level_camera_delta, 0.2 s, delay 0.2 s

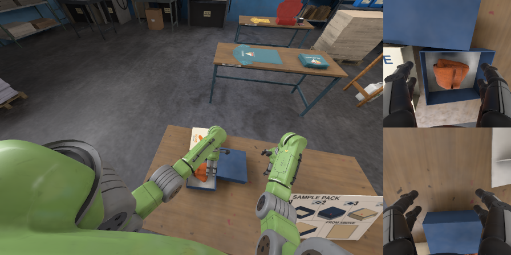R 454 746 297, 0 100 0, -24 0 -97, 112, tips 18 -64 147, 18 64 147, -18 64 146, -18 -64 146. L 115 755 308, -2 99 -16, -11 -16 -98, 126, tips 19 74 146, 18 -74 146, -18 -74 146, -18 74 146. Base. Camera 852, 0 79 61, 100 0 0

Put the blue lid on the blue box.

R500500500500500500499t500500500i500500500m500499500r500500500 L501511498500500500500t500500500i500500500m500500500r500500500
